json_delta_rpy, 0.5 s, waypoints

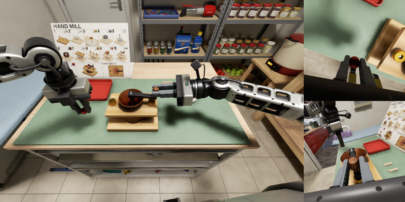R 418 -66 176, 23 96 -16, 97 -23 -1, 23. L 404 197 131, 0 0 -100, 4 -100 0, 23. Base. Head -8 49. Camera 117 -11 474, 65 -9 -76, -14 -99 0

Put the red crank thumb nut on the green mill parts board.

{"right": {"position": {"x": -0.2, "y": 0.8, "z": 12.2}, "rotation": {"roll": -0.5, "pitch": 0.3, "yaw": 0.0}, "grip": 0.45}, "left": {"position": {"x": -11.0, "y": 71.4, "z": -81.2}, "rotation": {"roll": 0.1, "pitch": -0.3, "yaw": -37.9}, "grip": 0.12}}
